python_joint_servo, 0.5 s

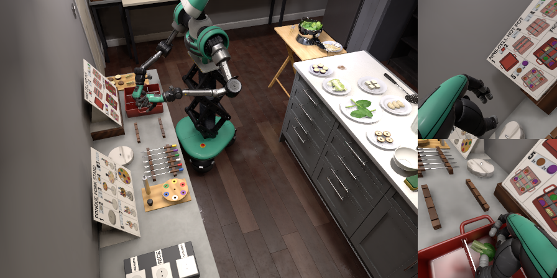R joints 40 4 -48 74 38 -63 21, 494 118 65, -25 25 -94, 86 50 -10, 24, tips 17 20 107, 17 73 107, 6 44 64, -10 42 58, -22 41 52. L joints -9 58 6 114 42 -19 2, 541 348 233, 67 0 -74, -70 34 -63, 31, tips 15 -24 124, 23 -70 125, 6 -70 125, -10 -40 66, -22 -38 59. Torso joints 331. Base. Camera 768 1719 1435, -29 -61 -74, -90 43 0
right.servo_j([0.703, 0.062, -0.845, 1.296, 0.661, -1.096, 0.366])
right.gripper.move(0.024)
right.move_thumb(0.017, 0.020, 0.107)
right.move_index(0.017, 0.073, 0.107)
right.move_middle(0.006, 0.044, 0.064)
right.move_ring(-0.010, 0.042, 0.058)
right.move_little(-0.022, 0.041, 0.052)
left.servo_j([-0.160, 1.009, 0.105, 1.992, 0.738, -0.336, 0.044])
left.gripper.move(0.031)
left.move_thumb(0.015, -0.024, 0.124)
left.move_index(0.023, -0.070, 0.125)
left.move_middle(0.006, -0.070, 0.125)
left.move_ring(-0.010, -0.040, 0.066)
left.move_little(-0.022, -0.038, 0.059)
torso.move(0.331)
base.move(0.000, 0.000, 0.000)

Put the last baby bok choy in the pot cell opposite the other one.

right.servo_j([0.656, 0.298, -0.775, 1.575, 0.830, -1.208, 0.170])
right.move_thumb(0.016, 0.020, 0.107)
right.move_middle(0.006, 0.044, 0.074)
right.move_ring(-0.010, 0.042, 0.064)
right.move_little(-0.022, 0.040, 0.057)
left.servo_j([-0.162, 1.009, 0.106, 1.992, 0.738, -0.335, 0.044])
left.move_middle(0.006, -0.069, 0.125)
left.move_little(-0.021, -0.038, 0.059)
